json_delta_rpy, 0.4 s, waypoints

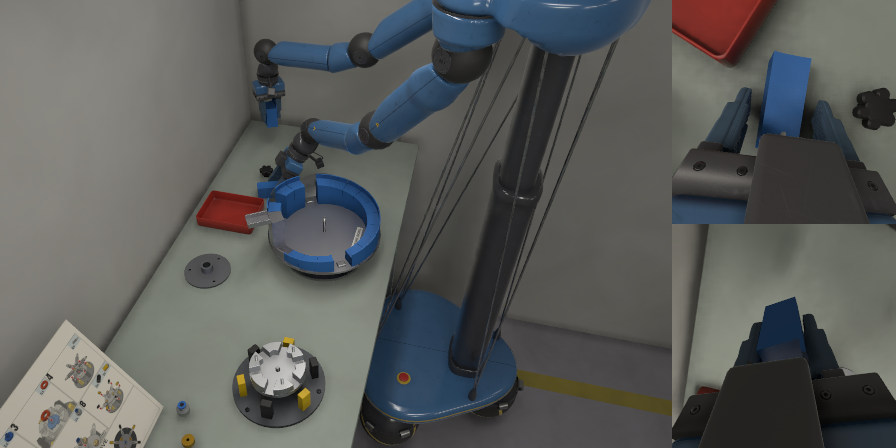R 661 -280 127, 0 0 -100, -81 -58 0, 39. L 575 -40 27, 49 28 -82, 40 -91 -8, 66. Base. Camera 84 1276 1159, 16 -72 -68, -97 -23 2

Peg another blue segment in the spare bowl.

{"right": {"position": {"x": -0.3, "y": 0.0, "z": 0.5}, "grip": 0.00}, "left": {"position": {"x": 2.0, "y": 1.1, "z": -5.0}, "rotation": {"roll": -0.1, "pitch": 0.0, "yaw": 0.0}}, "base": {"forward": 0.0, "left": 0.1, "turn_left": 0.0}}
